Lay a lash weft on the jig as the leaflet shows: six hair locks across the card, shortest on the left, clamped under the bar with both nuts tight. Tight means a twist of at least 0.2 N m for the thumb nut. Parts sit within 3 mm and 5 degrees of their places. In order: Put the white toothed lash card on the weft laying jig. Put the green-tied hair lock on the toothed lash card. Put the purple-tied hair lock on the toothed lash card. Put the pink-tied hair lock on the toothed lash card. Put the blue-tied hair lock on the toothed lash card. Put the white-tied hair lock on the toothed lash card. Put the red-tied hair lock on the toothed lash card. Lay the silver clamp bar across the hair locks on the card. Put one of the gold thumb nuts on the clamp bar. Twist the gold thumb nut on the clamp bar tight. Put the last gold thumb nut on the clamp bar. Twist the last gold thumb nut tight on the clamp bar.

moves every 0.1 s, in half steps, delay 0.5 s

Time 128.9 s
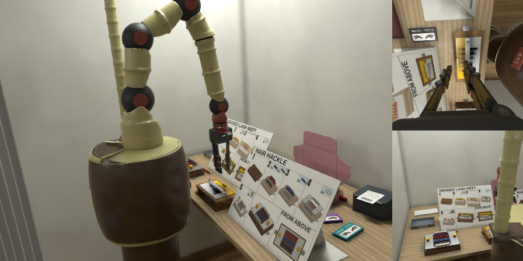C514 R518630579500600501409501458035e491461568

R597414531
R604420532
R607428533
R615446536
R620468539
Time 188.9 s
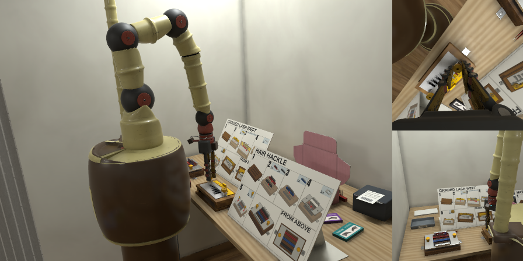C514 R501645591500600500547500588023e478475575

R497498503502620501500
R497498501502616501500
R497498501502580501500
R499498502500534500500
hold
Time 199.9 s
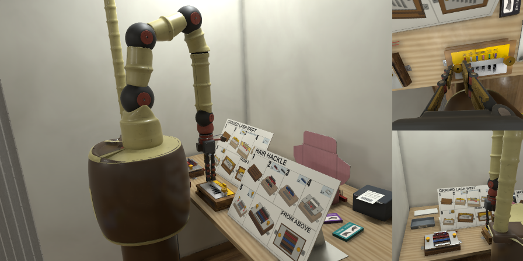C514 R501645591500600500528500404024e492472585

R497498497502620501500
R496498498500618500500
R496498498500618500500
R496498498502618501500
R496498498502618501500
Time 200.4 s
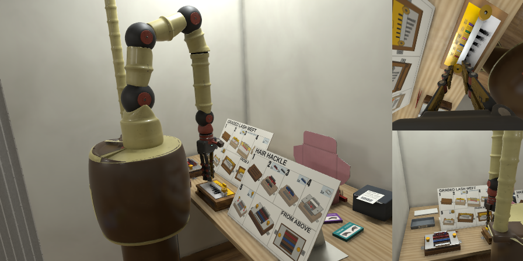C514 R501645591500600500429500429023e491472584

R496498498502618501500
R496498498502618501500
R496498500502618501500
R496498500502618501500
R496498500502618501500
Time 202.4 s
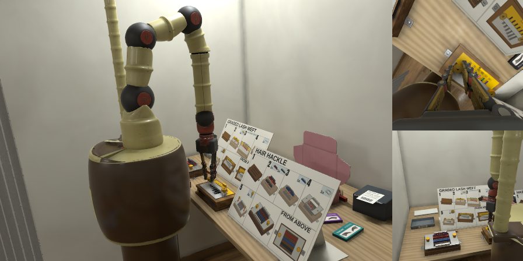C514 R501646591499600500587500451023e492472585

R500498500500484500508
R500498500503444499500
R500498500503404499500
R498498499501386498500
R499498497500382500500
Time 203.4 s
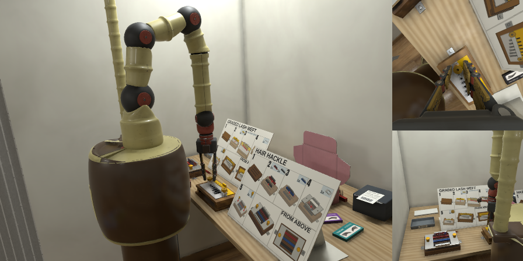C514 R501646591500600500600500500031e491472584

R498498499500384500500
R501498498500384500500
R499498497500386500500
R497498497501386498500
R497498497501384498500
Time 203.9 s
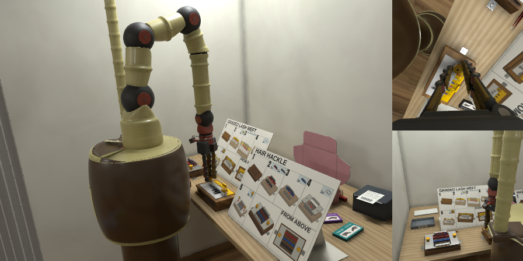C514 R501646591500600500545500589031e490472584

R499496497500384500500
R499496497500384500500
R500498500501384498500
R498498499501386498500
R497498497500386500500
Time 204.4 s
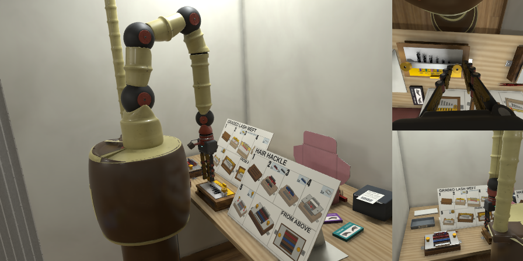C514 R501646591500600500441500581031e490472583

R499498497501384498500
R499498497501384498500
R498496499500384500500
R498498499500384500500
R499498497502384501469
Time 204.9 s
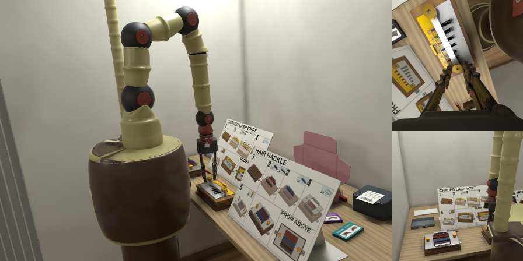C514 R501646591500600500401500485031e488473582

R497498497500384500500
R497496497501392498500
R497496497501430498500
R497498497500480500500
R500498500500542500500
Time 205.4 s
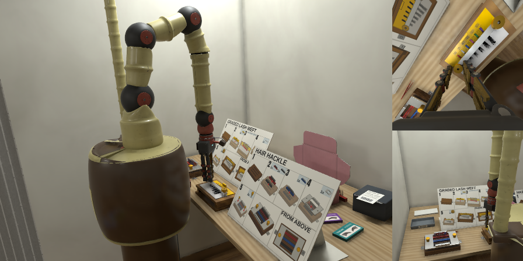C514 R501646592500600500469500405031e491472585

R498498499500592500500
R498498499500616500500
R498498499500620500500
R498498499502620501500
R498498499502620501500
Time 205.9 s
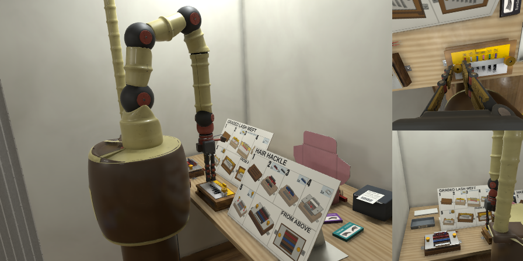C514 R501646591500600500528500404024e491472584

R498498499500620500500
R497498497500618500500
R496498498502618501500
R496498498502618501500
R496498498502620501500
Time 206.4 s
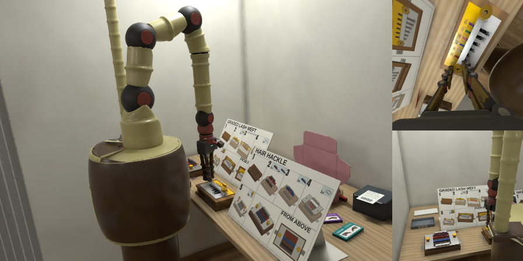C514 R501646591500600500429501429023e492472585

R496498498501620503500
R496498498501618503500
R496498500502618501500
R496498500502618501500
R496498500502620501500
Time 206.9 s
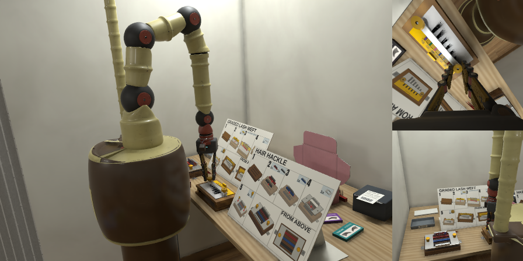C514 R501646591501600500405501532023e491472584

R497498501502620501500
R497498501502618501500
R497498501502618501500
R497498501504618502500
R497498501502618501500
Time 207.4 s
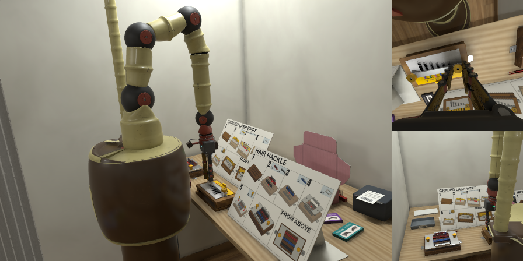C514 R501646591501600500487501599023e491472584

R499498502502620501500
R499498502502620501500
R499498502503618499500
R499498502503618499500
R499498502502610501500
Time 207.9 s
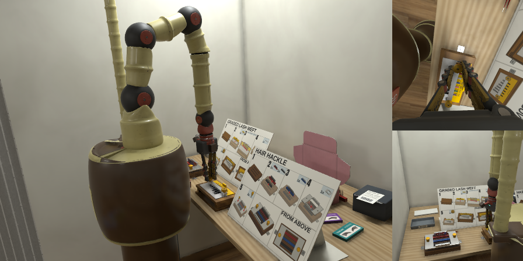C514 R501646591500600500583500556023e491472584

R499498502500570500500
R500498500500526500500
hold
hold
R500498500503496499515
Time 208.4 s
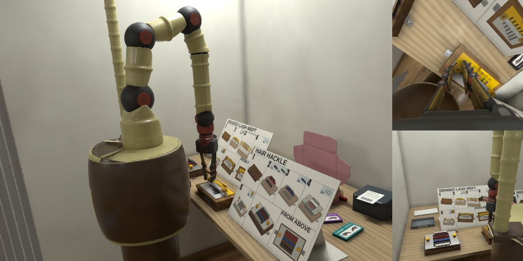C514 R501646591500600500587500451023e491473584

R500498500503484499508
R500498500501444498500
R500498500500404500500
R496498498500386500500
R497498497500384500500
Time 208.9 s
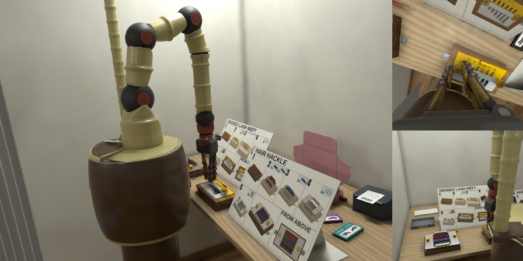C514 R501646591500600500575500434023e492472585

R499496497501384498500
R497496497500384500500
R497498497500384500500
R499498497500384500500
R499498497500384500500
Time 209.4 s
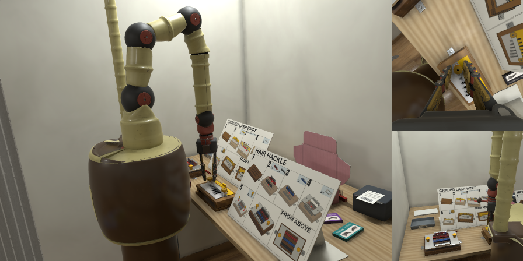C514 R501646591500600500600500500031e491473584

R499498497500384500500
R499498497500386500500
R499498497500386500500
R497498497500384500500
R497498497501384498500
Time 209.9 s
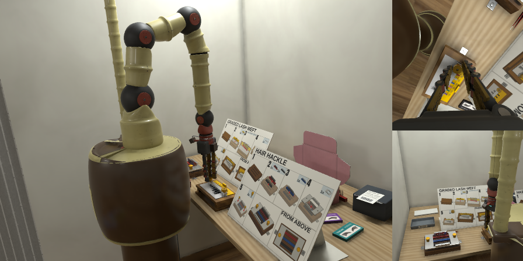C514 R501646591500600500545500589031e491473584

R498496499501384498500
R498496499500384500500
R499498497500384500500
R501498498501386498500
R497498497500386500500
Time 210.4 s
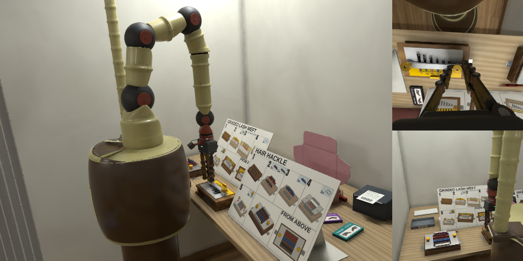C514 R501646591500600500441500581031e491473584

R497498497500384500500
R499498497500384500500
R499496497500384500500e497502501
R498496499501384498500
R498498499501386498469e508502506
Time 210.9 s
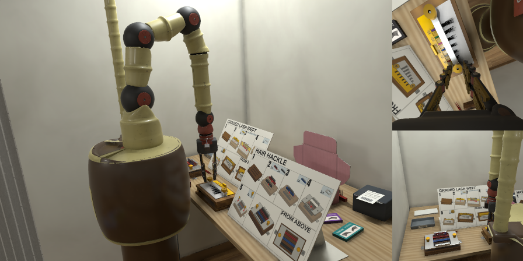C514 R501646591501600500401501485031e490473584

R499498497500386500500
R499498497500390500500
R499498497500426500500e505502504
R496496498500478500500e504502502
R496498498500540500500e505502504
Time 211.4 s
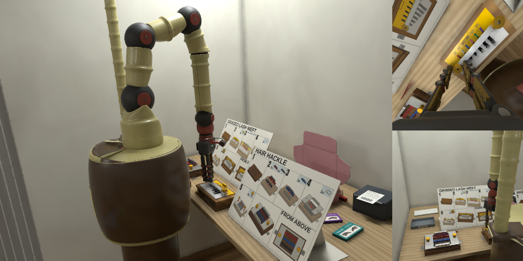C514 R501646591500600501469501405031e491473584

R499498497500588500500
R498498499502608501500
R498498499500612500500
R498498499500614500500
R498498499500614500500
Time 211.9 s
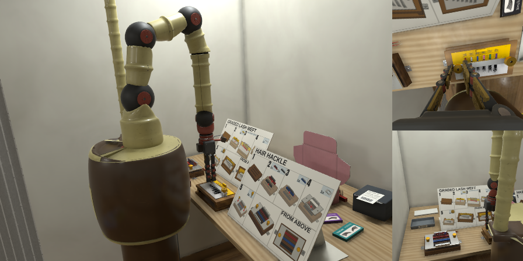C514 R501646591500600500528500404026e492472585

R498498499500612500500
R496498498500612500500
R496498498500614500500
R496498498500614500500
R496498498502612501500
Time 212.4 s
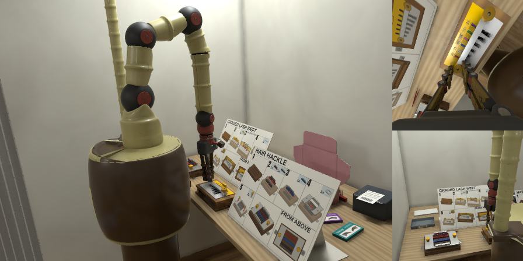C514 R501646591500600500433500425023e492473585

R496496498502612501500
R496498498500612500500
R496498498500612500500
R496498500502614501500
R496498500502606501500
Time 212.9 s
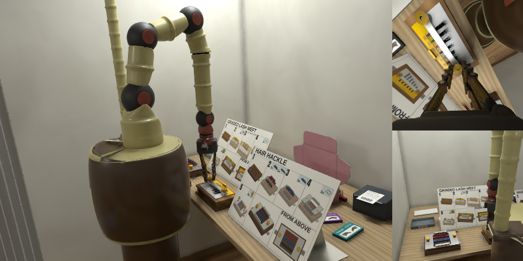C514 R501646591500600500402500521023e493472586

R496498500502566501500
hold
hold
R496496500502544501500
R496496500502588501500
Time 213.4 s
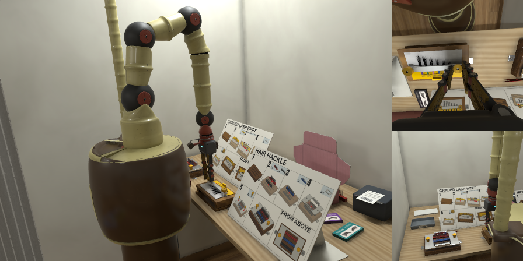C514 R501646591500600500469500595023e491473584

R496496500502604501500
R497496501502606501500
R497496501502608501500
R499498502502606501500
R500498500502606501500
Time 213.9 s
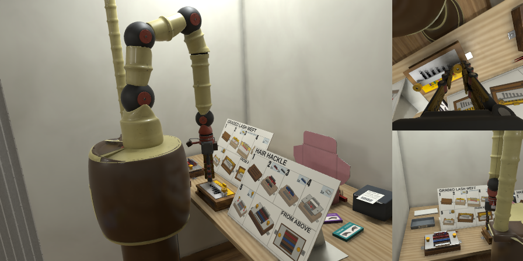C514 R501646591500600500510500600023e491473584

R499498497502608501500
R499498497500608500500
R497498497500608500500
R498498499500606500500
R498498499500598500500
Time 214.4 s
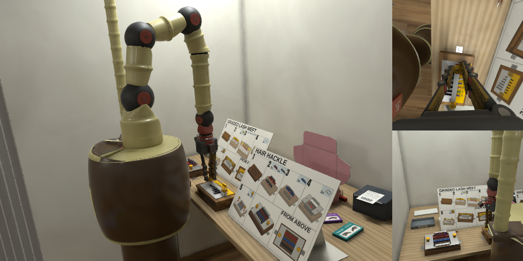C514 R501646591500600500588500548023e491473585

R497498497500562500500
hold
hold
R495498496500498500507
R495498496500486500500
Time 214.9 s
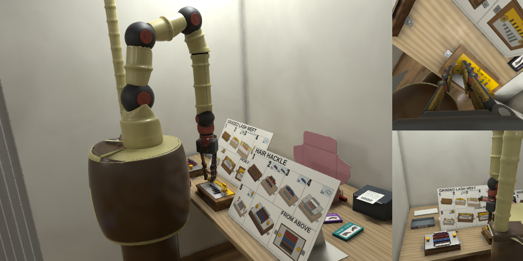C514 R501646591500600500589500454024e492473584

R495498496500448500500
R495498496500410500500
R498498499500394500500
R501496503500390500500
R499498502500388500500
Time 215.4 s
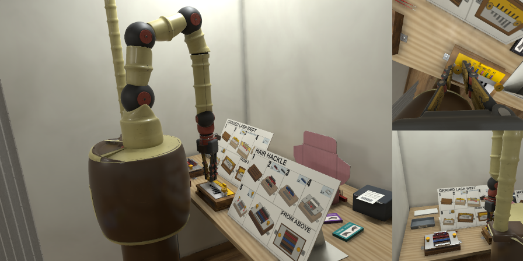C514 R501646591500600500580500440024e491473584

R499498497500390500500
R498496495502392501500
R497496497502392501500
R499498497501392498500
R499498497501392498469
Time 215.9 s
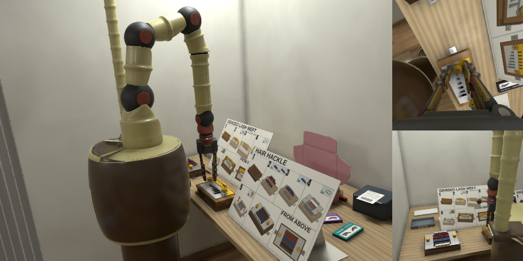C514 R501646591500600500598500520031e491473585

R499498497500394500500
R499496497500400500500
R499498497500434500500
R497498497501480498500
R497498497501538498500
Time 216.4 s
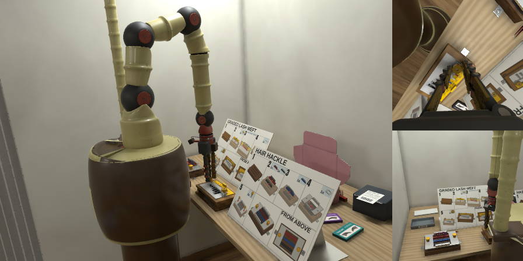C514 R501646591500600500533500594031e491473584

R496498500500586500500
R497498501499608502500
R497498501501614503500
R499496502502614501500
R501496498500614500500
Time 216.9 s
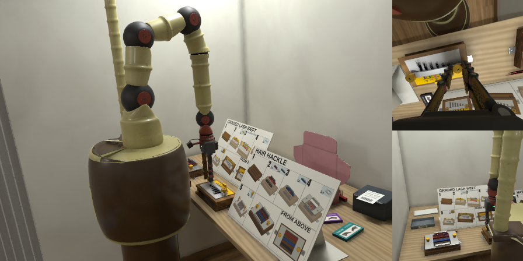C514 R501646591500600500478500598024e490473583

R501496498501616498500
R499496502501614498500
R500496500500614500500
R499496497502614501500
R499498497502612501500
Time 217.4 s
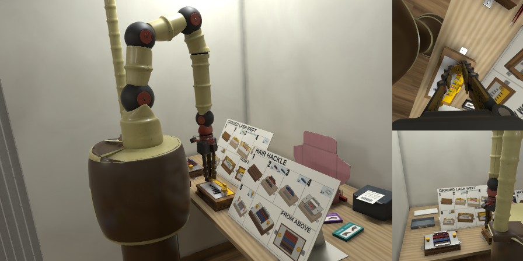C514 R501646591500600500568500573024e491473584

R498498499500602500500
R499498497500564500500
R497498497500524500500
R495498496500506500500
hold
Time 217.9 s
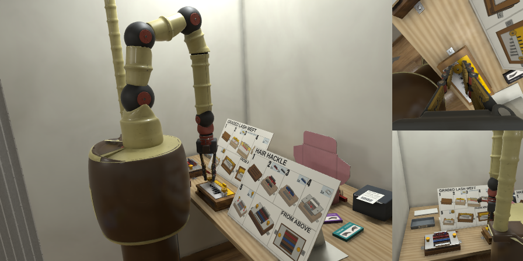C514 R501646591500600501597500477023e491473584

R495498496500502500514
R495498496500502500509
hold
hold
hold
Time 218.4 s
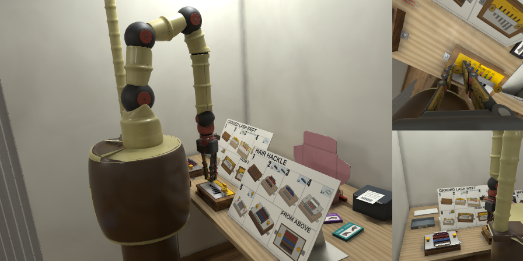C514 R501646591500600501582500442024e491473584

hold
hold
hold
R498494499
R498484499e505488504
